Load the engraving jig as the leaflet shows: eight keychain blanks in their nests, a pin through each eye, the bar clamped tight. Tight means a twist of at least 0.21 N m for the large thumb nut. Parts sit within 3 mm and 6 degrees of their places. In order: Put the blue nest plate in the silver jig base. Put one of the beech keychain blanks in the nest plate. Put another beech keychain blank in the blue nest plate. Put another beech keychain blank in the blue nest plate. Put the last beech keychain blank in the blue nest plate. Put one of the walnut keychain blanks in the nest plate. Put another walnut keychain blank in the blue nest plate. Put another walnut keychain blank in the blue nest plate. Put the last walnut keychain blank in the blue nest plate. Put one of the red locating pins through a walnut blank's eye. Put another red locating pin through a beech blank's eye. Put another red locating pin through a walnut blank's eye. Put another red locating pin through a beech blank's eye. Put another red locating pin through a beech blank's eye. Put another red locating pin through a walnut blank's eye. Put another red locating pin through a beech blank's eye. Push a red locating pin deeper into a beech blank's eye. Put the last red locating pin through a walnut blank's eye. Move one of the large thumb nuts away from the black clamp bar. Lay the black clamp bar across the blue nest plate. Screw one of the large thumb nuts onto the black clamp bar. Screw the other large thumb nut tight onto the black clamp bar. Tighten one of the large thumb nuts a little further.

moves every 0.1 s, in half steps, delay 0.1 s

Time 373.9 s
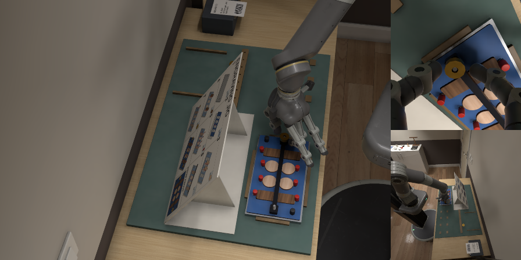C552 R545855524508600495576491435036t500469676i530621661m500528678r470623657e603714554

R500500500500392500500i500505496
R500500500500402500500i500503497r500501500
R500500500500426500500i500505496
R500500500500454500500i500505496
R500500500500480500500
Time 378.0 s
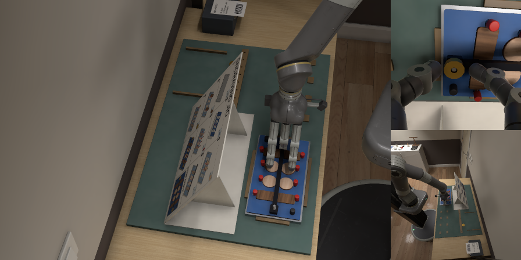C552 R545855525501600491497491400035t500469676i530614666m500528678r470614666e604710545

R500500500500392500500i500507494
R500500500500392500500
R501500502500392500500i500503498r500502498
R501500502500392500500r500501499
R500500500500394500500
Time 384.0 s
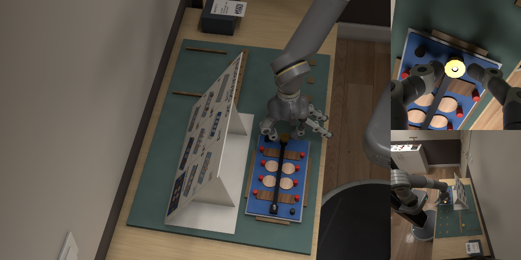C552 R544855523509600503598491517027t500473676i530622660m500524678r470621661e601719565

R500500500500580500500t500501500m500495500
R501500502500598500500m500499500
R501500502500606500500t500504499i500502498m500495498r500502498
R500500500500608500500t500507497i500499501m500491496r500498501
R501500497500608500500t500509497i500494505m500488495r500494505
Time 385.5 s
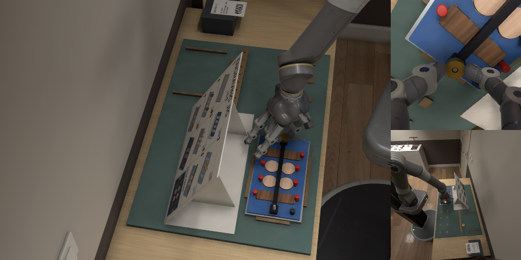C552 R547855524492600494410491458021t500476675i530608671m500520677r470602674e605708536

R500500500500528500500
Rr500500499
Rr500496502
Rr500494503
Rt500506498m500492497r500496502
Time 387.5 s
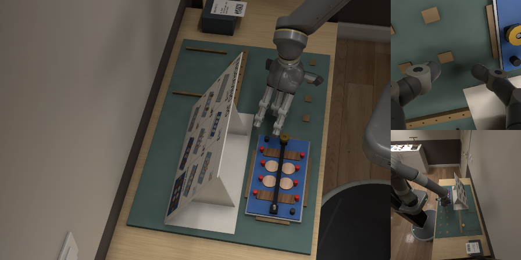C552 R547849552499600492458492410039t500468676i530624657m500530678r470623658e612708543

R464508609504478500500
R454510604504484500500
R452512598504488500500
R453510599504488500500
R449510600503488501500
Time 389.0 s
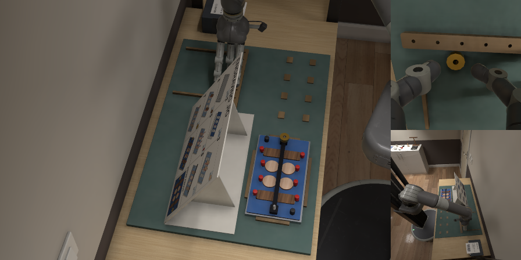C552 R511857607502600495485495401039t500468676i530625657m500530678r470625657e589735579

hold
R500502500
R500514500
R502524499
R500524500
R501516502
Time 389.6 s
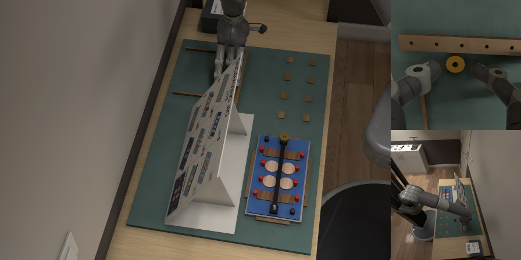C552 R511859607502600495484495401039t500468676i530625657m500530678r470625657e588736580

R501512502
R501512502
R500508500
hold
hold
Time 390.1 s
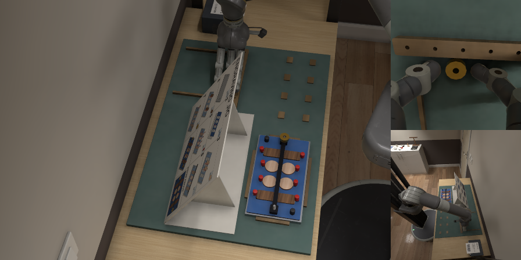C552 R511863607502600495485495401039t500468676i530625657m500530678r470625657e587738581

R500500500500502500500t500504500m500497500
R500500500500504500500m500496500
R500500500500504500500t500504500
R500500500500504500500t500504500m500496500
R500500500500506500500t500504500m500496500
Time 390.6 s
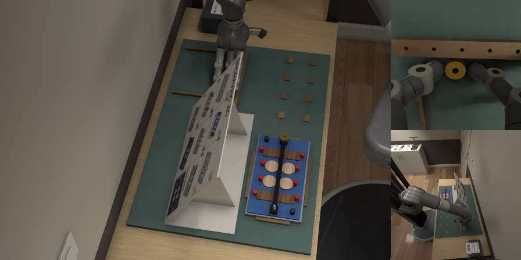C552 R511863607502600495482495402032t500472676i530625657m500527678r470625657e587738581

R500500500500506500500t500504500m500496500
R500498500500504500500t500504500m500496500
R500498500500504500500t500499500m500496500
R500496500t500501499m500498499
R500492500t500505498i500496504m500492497r500496504
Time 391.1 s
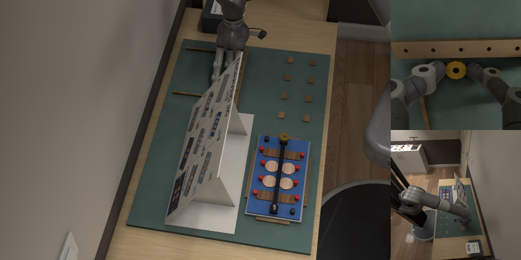C552 R511863607501600495477495403025t500474676i530625657m500523678r470625657e587738580

R500486500500498500500t500510497i500493506m500488495r500493506
R500480500500494500500i500493506m500487496r500493506
R501472497500490500500i500492506r500492506
R501470497500490500500i500492506r500492506
R502480499500492500500t500509498i500492506m500487496r500492506
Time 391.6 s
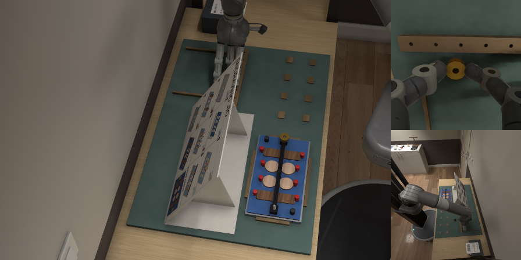C552 R511857607501600495483495402022t500476675i530616664m500521677r470615665e588736579

Ri500492505r500492505
Rt500509497i500492505r500492505
Ri500492505r500494504
R503498498500498500500i500492505r500493504
R517494490498486501500r500496502
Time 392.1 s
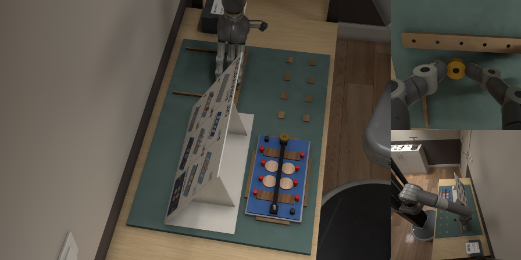C552 R511856607502600495485495401022t500477675i530604672m500522678r470605672e589734579

R535488476496470500500
R553482465496452500500r500498501
R567480452496440500500e561464493
R569482436497434499500e560462487
R566488424496432498500e550462478
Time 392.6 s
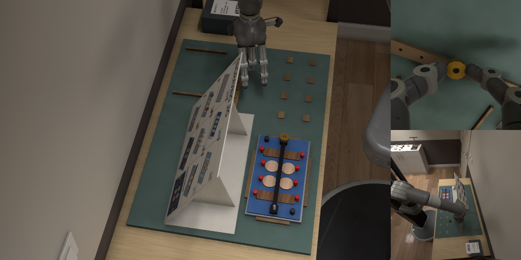C552 R524852597503600493526493404021t500477675i530599675m500522678r470599675e600728577

R562494415496430498500
R560496411496430498500
R560494407496432498500
R556494404498436497500
R540496400498444497500
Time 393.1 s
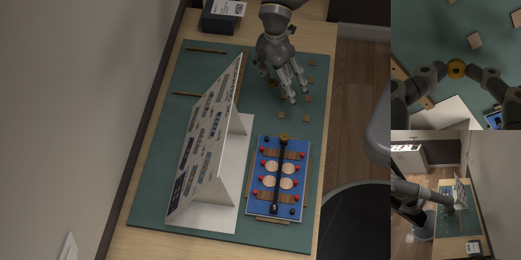C552 R540850572509600496580491441021t500477675i530599675m500522678r470599675e612717569

R521496398498454497500
R509494393497462499500
R502494386497466499500
R499494383499468498500
R497496384499466498500
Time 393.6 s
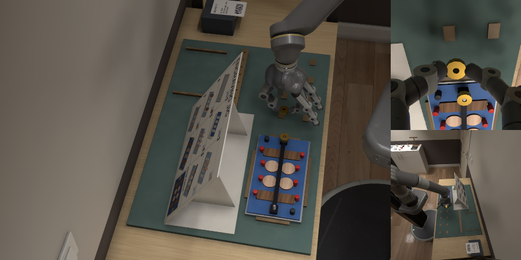C552 R545849541511599500597489479021t500477675i530599675m500522678r470599675e612712558

R493498389497466499500
R488502392497464499500
R483502393498462501500
R482502391498460501500
R481500389498458501500
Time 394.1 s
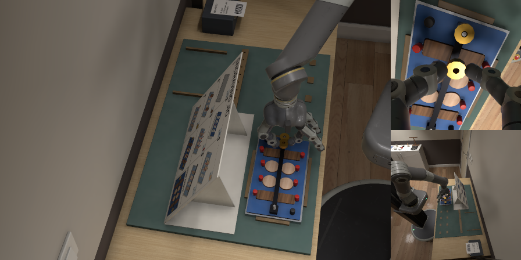C552 R542849510511599504598489514021t500477675i530599675m500522678r470599675e600714553

R478500389498458501500
R479500390498460501500
R481502397498462501500
R483502405497464502500
R486502412496468505500
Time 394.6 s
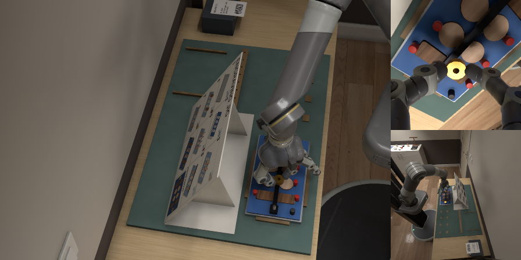C552 R536849479508599507585489551021t500477675i530599675m500522678r470599675e581722545

R487502430496476505500
R490500450498482504500
R493504474497490502500
R496508493
hold
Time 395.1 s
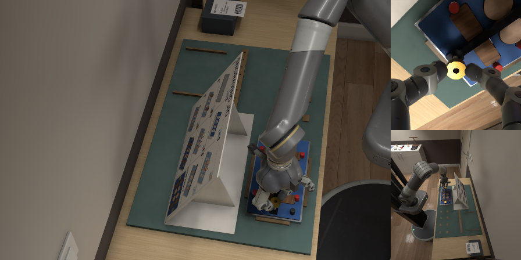C552 R533850465505600506575492566021t500477675i530599675m500522678r470599675e571727537

hold
hold
R500502500
R500504500
R500506500
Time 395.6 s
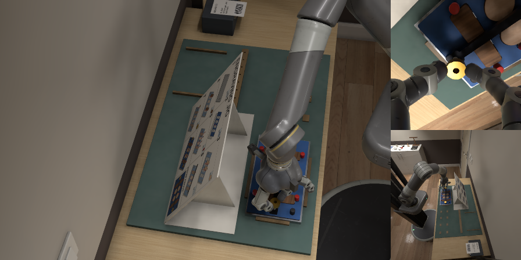C552 R533851465504600506575493565021t500477675i530599675m500522678r470599675e571727538

R500508500
R501508502
R501508502
R501506502
R500506500
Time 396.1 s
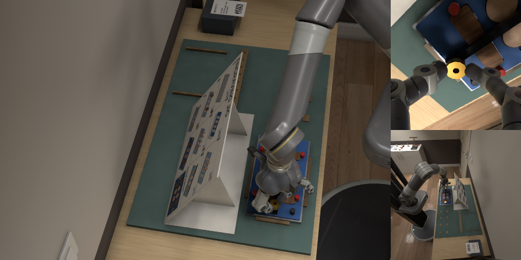C552 R533853465504600506575493565021t500477675i530599675m500522678r470599675e570728537

R500508500
R500506500
R501504502
R500500500
hold
hold
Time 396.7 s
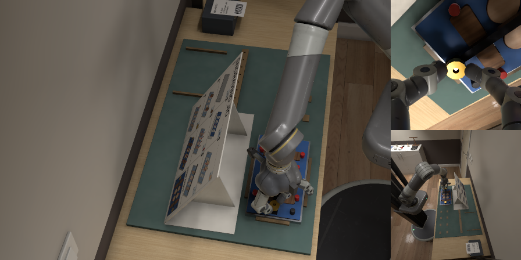C552 R533855465504600506575493565021t500477675i530599675m500521678r470599675e569729537

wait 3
R500500500503510498500
R500500500506526494500
R500500500504550495500
R500500500501572497500t500507498r500499500
R501500502500590500500
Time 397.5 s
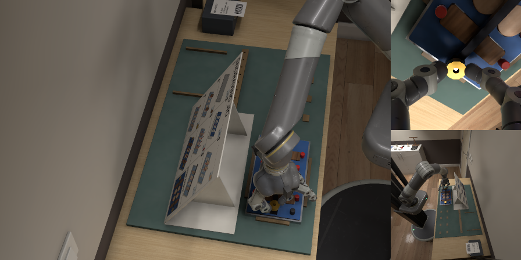C552 R533855465509599506590489541021t500477675i530599675m500521678r470599675e569729535

R501502502500602500500
R500502500500604500500r500497501
R500500500500606500500
R501500502500606500500
R501500502500604500500
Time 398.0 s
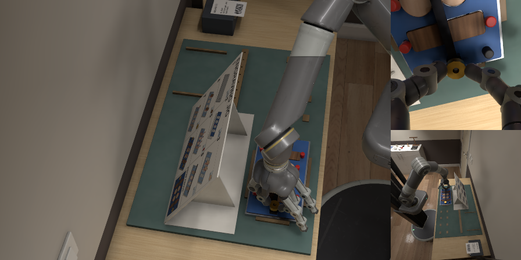C552 R533855467510599496584489447021t500477675i530599675m500521678r470596676e574724530

R503500501500604500500
R503500501500606500500
R502500499500604500500
R502502499500600500500
R502500499500600500500
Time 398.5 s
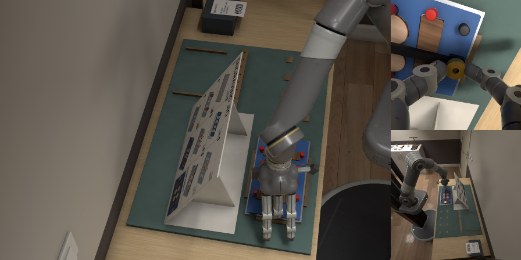C552 R534855467502599490499490401021t500477675i530599675m500521678r470595676e581718522

R502500499498600501500
R502500499498600501500
R502500499500600500500
R502502499500586500500
R502502499500564500500
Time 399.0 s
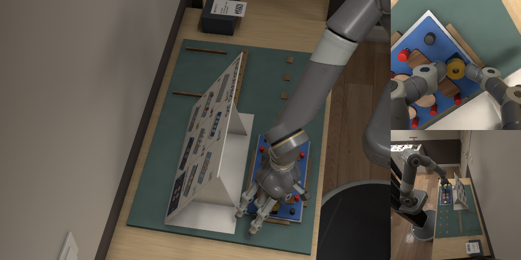C552 R535855467492599493418489444021t500477675i530599675m500521678r470595676e587715513

R500500500500538500500
R500500500500514500500
hold
hold
R499502498499496498500t500505498m500492497
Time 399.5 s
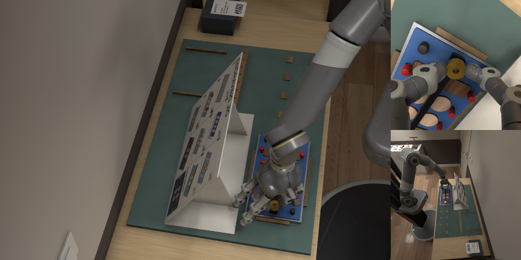C552 R535855466490599495407489466021t500477675i530599675m500521678r470595676e588715510

R499502498501486497500t500501500m500498500
R499502498501460497500t500499500m500501500
R499502498502430499500t500498500m500502500
R500502500500410500500t500497500m500503500
R498502501500402500500t500496500m500504500
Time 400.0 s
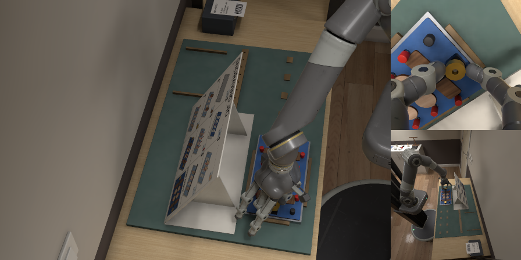C552 R535855466495600493427491432026t500474676i530599675m500523678r470595676e586716512

R498500501500398500500
R500500500500396500500i500505497r500505497
R500500500500396500500i500514491m500502500r500516491
R500500500500398500500t500499500i500515490r500520488
R500500500500398500500i500515489r500519488
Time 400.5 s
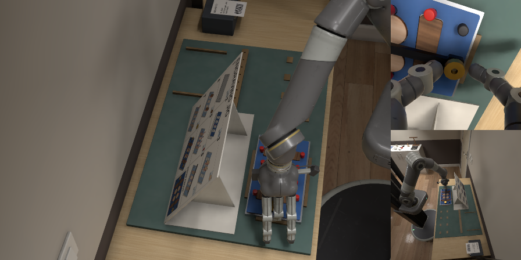C552 R534855467503600491518491402033t500471676i530607670m500527678r470605671e581718520

R501500502500398500500i500513490r500514490
R501500502500398500500i500510492r500509493
R500500500500398500500r500505496
R500500500500398500500
R500500500500398500500r500501499
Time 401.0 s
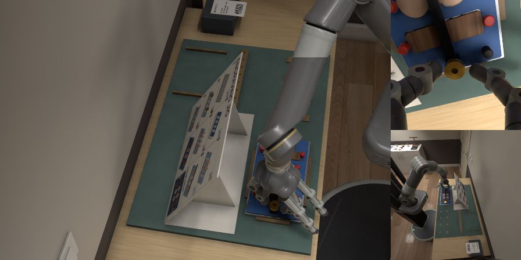C552 R533855466509600498592491462034t500470676i530623658m500528678r470624658e575723528

R500500500500398500500i500501499
R501502502500398500500r500501499
R501502502500406500500
R500500500500426500500
R500500500501450502500
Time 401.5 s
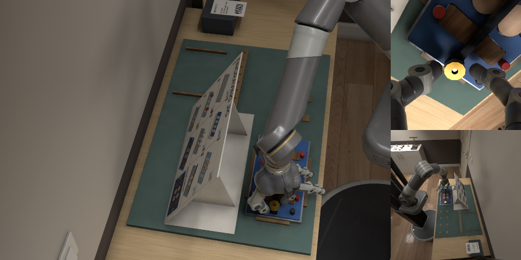C552 R533855465507600506584491553034t500470676i530624657m500528678r470625657e570728535

R500500500501478502500
hold
hold
R498500501500504500500t500502500m500498500
R500500500500512500500t500505500m500495500
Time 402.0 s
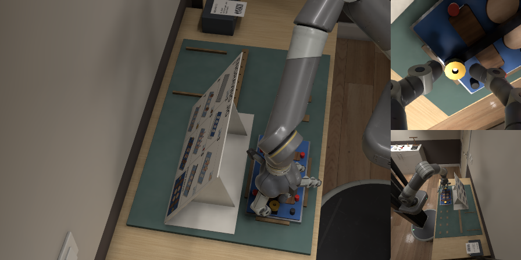C552 R533855465505600507575491565034t500470676i530624657m500528678r470625657e569729535

R500500500500540500500
R500500500500570500500t500505500m500495500e505494492
R499500498500588500500t500505500m500495500
R500500500499598498500t500505500m500495500
R500498500500602500500t500501500m500497499
